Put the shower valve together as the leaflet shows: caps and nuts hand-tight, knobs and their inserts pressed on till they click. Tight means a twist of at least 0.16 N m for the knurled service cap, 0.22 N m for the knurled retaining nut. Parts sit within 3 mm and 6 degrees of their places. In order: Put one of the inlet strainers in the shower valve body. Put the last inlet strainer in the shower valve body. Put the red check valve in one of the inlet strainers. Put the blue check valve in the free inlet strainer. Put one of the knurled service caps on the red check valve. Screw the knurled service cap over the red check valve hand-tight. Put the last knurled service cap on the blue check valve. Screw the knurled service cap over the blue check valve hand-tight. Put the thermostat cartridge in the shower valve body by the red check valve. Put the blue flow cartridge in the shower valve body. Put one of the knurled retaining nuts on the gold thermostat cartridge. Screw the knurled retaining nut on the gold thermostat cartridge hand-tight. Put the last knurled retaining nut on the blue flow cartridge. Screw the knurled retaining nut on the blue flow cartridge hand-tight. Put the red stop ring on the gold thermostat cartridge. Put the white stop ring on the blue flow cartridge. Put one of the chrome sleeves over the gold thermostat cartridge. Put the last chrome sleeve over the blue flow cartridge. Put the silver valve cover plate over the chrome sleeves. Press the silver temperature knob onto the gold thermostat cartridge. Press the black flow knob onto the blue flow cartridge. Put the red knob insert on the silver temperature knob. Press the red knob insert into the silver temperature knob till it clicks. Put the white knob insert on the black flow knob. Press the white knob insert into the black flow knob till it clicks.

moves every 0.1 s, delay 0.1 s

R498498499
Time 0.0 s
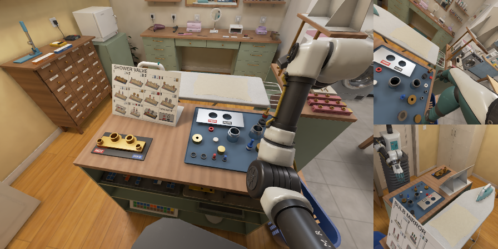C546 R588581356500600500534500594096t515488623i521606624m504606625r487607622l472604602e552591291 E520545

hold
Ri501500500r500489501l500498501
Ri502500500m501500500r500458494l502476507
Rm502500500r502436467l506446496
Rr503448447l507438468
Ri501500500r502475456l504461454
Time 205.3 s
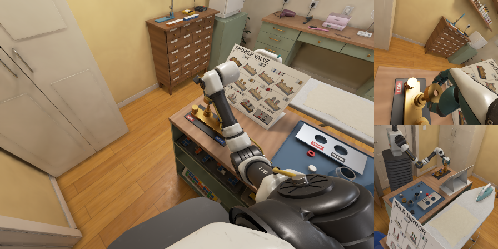C550 R529622394500600500479500598043t514518624i524575625m506577625r490543556l478542551e554614305 E475550

R503503498501495500500
R500503498
R499502498t504532490i497484496m501484495
R499501498500500500500
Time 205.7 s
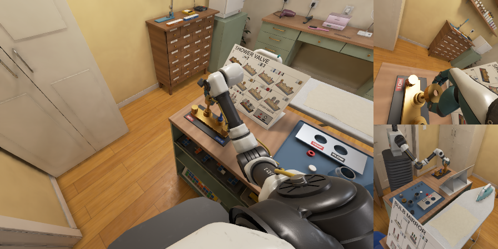C550 R530624394500600500475500597043t514518624i524575625m506577625r490543556l478542551e556614303 E475550

hold
hold
R500498499
hold
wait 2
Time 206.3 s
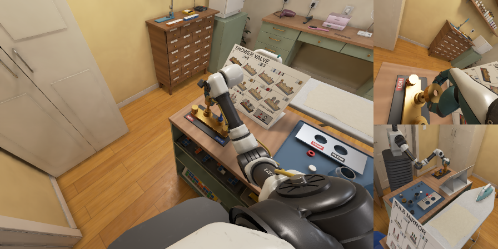C550 R530625394500600500475500597043t515518624i523576625m507577625r490543556l478542551e556614303 E475550

R498505498
R497514498
R497523497
R498527498
R499526498
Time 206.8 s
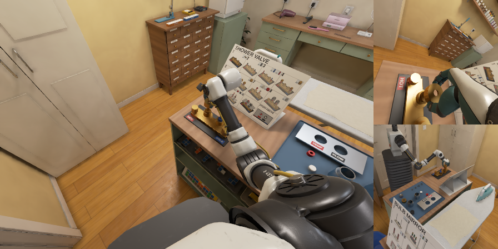C550 R529631394500600500475500597043t515518624i523576625m507577625r490543556l478542551e555617300 E475550

R500521499500500500500
R499516499
R499511498
R499505498
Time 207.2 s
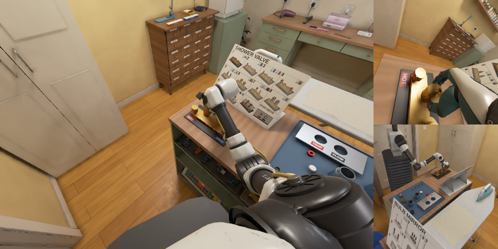C550 R529640394500600500475500597043t515518624i523576625m507577625r490543556l478542551e555619297 E475550

hold
R500499499
hold
hold
R500499499500521500500
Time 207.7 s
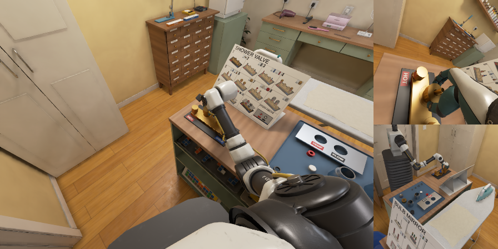C550 R529641394500600500475500597043t515518624i523576625m507577625r490543556l478542551e555619298 E475550

R500499499500542500500
R499499499500554500500
R499499499500555499500
R500499499500555499500
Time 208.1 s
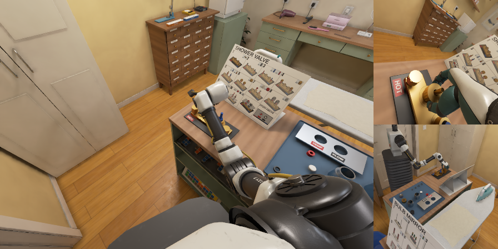C550 R529641394499600500527500596043t515518624i523576625m507577625r490543556l478542551e539620298 E475550

R500499499500556499500
R500499499499556499500
R500499499499556499500
R500499499500555500500
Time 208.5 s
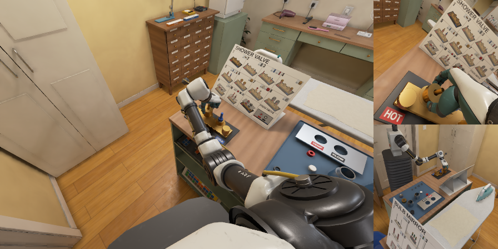C550 R529641394499600500590501544043t515518624i523576625m507576625r490543556l478542551e524612307 E475550

R500499498500553500500
R500499498500546499500
R500499498499539499500
R500499498500534500500
